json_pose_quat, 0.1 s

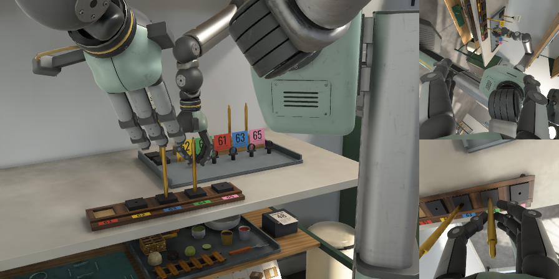R 397 -257 135, 0 0 -100, -82 -57 0, 7, tips 0 -10 145, 23 22 147, 0 15 145, -23 22 147. L 205 367 450, 11 -88 -47, 24 -44 87, 126, tips 0 76 145, 23 -74 147, 0 -74 147, -23 -74 147. Base. Camera -36 872 527, 31 -91 -27, -95 -31 -3
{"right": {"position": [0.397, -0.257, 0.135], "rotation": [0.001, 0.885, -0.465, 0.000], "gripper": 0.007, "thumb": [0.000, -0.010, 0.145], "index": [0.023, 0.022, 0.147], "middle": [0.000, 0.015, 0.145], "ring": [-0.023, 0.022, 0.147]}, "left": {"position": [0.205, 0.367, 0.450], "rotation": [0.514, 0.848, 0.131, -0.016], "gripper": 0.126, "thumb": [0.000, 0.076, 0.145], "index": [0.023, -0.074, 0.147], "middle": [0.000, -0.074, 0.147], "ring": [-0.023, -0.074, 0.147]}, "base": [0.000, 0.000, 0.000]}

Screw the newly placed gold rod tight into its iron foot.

{"right": {"position": [0.397, -0.257, 0.136], "rotation": [0.001, 0.885, -0.466, 0.000], "gripper": 0.000, "thumb": [0.000, -0.001, 0.141], "middle": [0.000, 0.004, 0.140], "ring": [-0.023, 0.023, 0.147]}, "left": {"position": [0.205, 0.366, 0.450], "rotation": [0.513, 0.848, 0.131, -0.015]}}
